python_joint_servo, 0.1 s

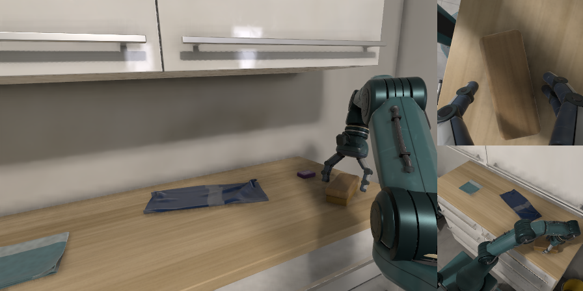R joints -1 44 41 62 12 97 -60, 476 -185 39, -12 39 -91, 96 29 0, 84, tips 0 -50 122, 10 49 123, -10 49 124. Torso joints 601. Camera 34 369 317, 89 -38 -24, -40 -91 -5
arm.servo_j([-0.023, 0.769, 0.724, 1.085, 0.212, 1.699, -1.055])
arm.gripper.move(0.084)
arm.move_thumb(0.000, -0.050, 0.122)
arm.move_index(0.010, 0.049, 0.123)
arm.move_middle(-0.010, 0.049, 0.124)
torso.move(0.601)

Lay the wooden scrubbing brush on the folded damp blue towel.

arm.servo_j([-0.026, 0.773, 0.724, 1.091, 0.211, 1.692, -1.057])
arm.gripper.move(0.083)
arm.move_thumb(0.000, -0.047, 0.122)
arm.move_index(0.010, 0.047, 0.123)
arm.move_middle(-0.010, 0.047, 0.123)
